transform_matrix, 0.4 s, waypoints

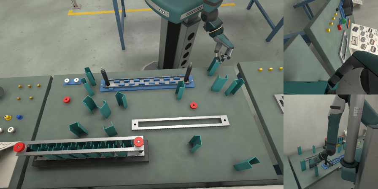R 42 456 112, 42 35 -84, -64 77 0, 0, tips 15 38 125, 16 53 126, 6 44 73. Base. Camera 676 716 773, -26 -43 -86, -82 57 -4
matrix: -0.644 -0.642 0.417 0.042 -0.538 0.767 0.349 0.456 -0.544 0.000 -0.839 0.112; gripper: 0.000; thumb: 0.015 0.038 0.125; index: 0.016 0.053 0.126; middle: 0.006 0.044 0.073
base: 0.000 0.000 0.000

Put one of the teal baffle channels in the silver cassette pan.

matrix: -0.797 -0.506 0.329 0.042 -0.467 0.862 0.195 0.456 -0.382 0.001 -0.924 0.113; gripper: 0.005; thumb: 0.015 0.032 0.125; index: 0.016 0.060 0.126; middle: 0.006 0.044 0.074
